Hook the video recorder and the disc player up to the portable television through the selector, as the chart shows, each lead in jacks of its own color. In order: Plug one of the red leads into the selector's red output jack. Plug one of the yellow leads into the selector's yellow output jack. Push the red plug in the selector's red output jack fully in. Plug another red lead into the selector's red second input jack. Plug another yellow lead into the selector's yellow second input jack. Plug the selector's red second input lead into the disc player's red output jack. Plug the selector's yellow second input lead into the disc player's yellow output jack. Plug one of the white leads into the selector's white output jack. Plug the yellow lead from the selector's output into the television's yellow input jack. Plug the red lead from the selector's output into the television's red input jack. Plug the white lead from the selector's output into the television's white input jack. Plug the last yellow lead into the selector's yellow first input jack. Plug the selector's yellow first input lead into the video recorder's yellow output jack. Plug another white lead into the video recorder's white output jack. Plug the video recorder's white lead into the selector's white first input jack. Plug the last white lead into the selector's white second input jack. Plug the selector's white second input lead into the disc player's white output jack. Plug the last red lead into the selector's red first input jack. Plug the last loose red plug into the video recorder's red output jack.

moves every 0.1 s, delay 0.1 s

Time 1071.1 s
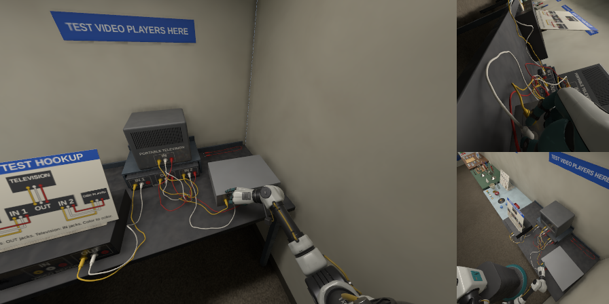C534 R507660375469581550405472487005t516533625i521564626m505540564r490538559l472593608e566629280 E479532

hold
Rl501500500
R499501499l500501500
hold
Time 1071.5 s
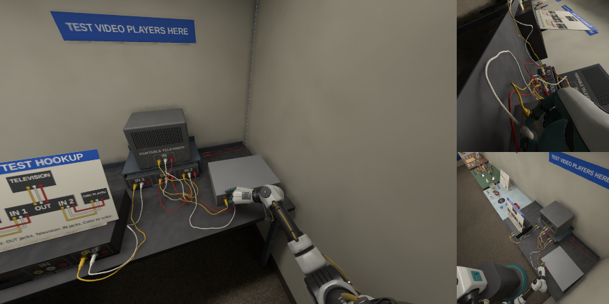C533 R507660376469580550405471486005t516533625i521564626m505540564r490538559l473593608e566629281 E479532

R500502499l499501500
R500502499
Rl499500500
Rt500499500l501498501
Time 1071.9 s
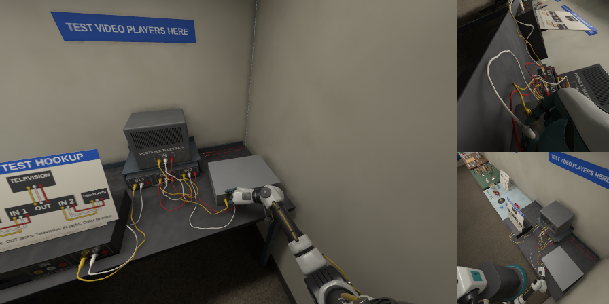C533 R507660376468580551405471486004t516533625i521564626m505540564r490538559l471594607e566629281 E479532

hold
Rt500498499l503498501
Rt499498499
Rl503498501
Rt499497501
Rt498498502
Rt498499502l502497501
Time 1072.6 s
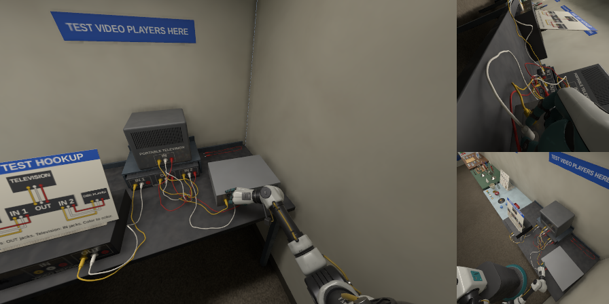C533 R507660376468580551405471486005t516532624i521564626m505540564r490538559l472593608e566629281 E479532

hold
R500502500t499501501l501498501
R500503500t500502500
Rt500501499l500499500
R499503499t501499499
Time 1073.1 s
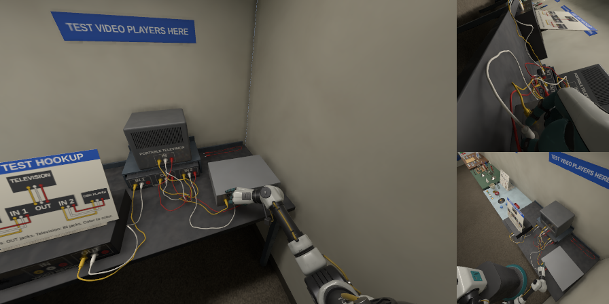C533 R507660376468580551405471486005t514533626i521564626m505540564r490538559l472593608e566629281 E479532

Rt501500499
Rt501499499
Rt501499499
Rt501499500
Rt501505501i501497500
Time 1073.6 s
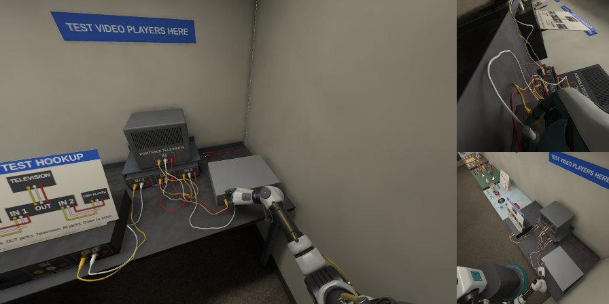C533 R507661376468580551405471486004t516533624i521564626m505540564r490538559l470594607e565629281 E479532

Rt502510499i501492498
hold
Rt501506498i500493498
Ri499493497
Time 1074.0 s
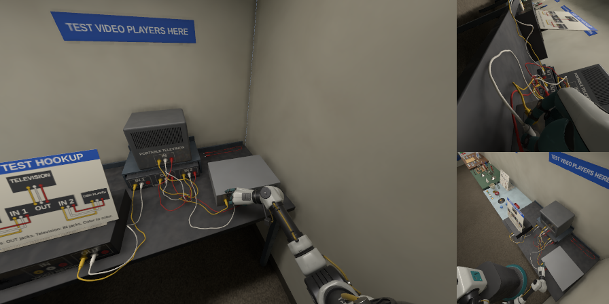C533 R507661376468580551405471486000t517537624i522560625m505540564r490538559l470594607e565629281 E479532

hold
hold
Ri500494498
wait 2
R500501500
hold
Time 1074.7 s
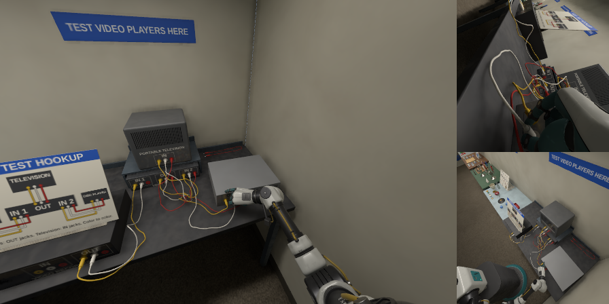C533 R507661376468580551405471486000t516537624i522559625m505540564r490538559l470594607e565629281 E479532

hold
hold
Rt503518494i498486494
Rt503520493
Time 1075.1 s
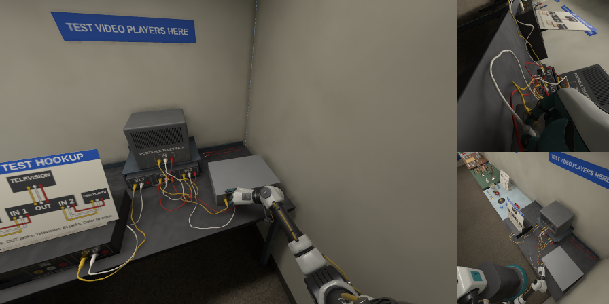C533 R507661376468580551405471486000t517537624i522559625m505540564r490538559l471595607e565629281 E479532

hold
Rt503517494
Ri499485494
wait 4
Rl503495502
hold
